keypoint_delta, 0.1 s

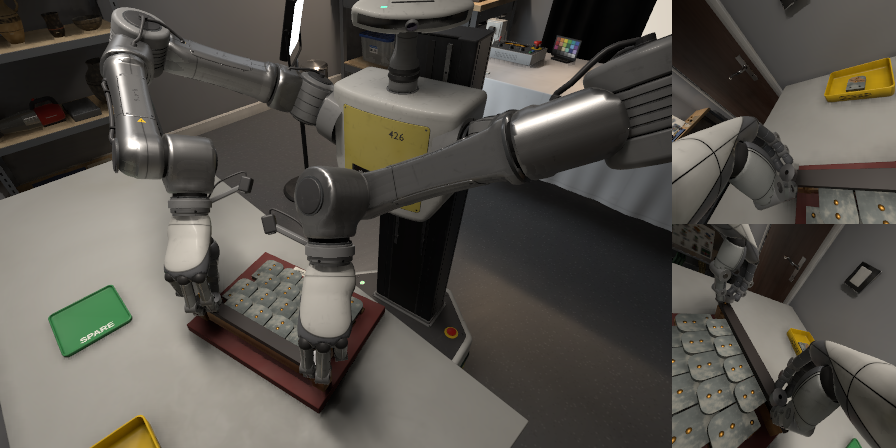R -232 507 423, 0 100 -1, -3 -1 -100, 21, tips 15 31 134, 26 69 136, 7 67 135, -11 46 62. L -41 497 301, -1 100 1, 4 -1 100, 21, tips 15 -32 134, 26 -70 135, 7 -69 135, -11 -46 61. Base. Camera 589, -2 64 77, 100 4 0

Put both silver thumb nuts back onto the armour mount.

R500500500500500505500500495t500497500i500503500m500504500r500500500 L500500500500500504500500495t500502500i500499500m500498500r500500500 B500500500
